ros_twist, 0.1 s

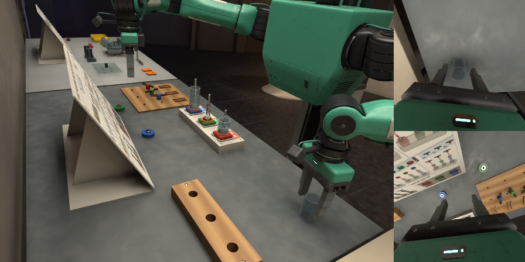R 643 -209 184, 0 0 -100, -26 -97 0, 61. L 411 381 39, 0 0 -100, -26 -97 0, 57. Base. Camera 888 658 453, -45 -76 -48, -88 47 7

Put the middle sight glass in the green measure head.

right_twist: {linear: {x: 0.000, y: 0.000, z: 0.000}, angular: {x: 0.00, y: 0.00, z: 0.00}}
right_gripper: {position: 0.061}
left_twist: {linear: {x: 0.002, y: 0.001, z: -0.003}, angular: {x: 0.00, y: 0.00, z: 0.00}}
left_gripper: {position: 0.044}
cmd_vel: {linear: {x: 0.000, y: 0.000}, angular: {z: 0.00}}
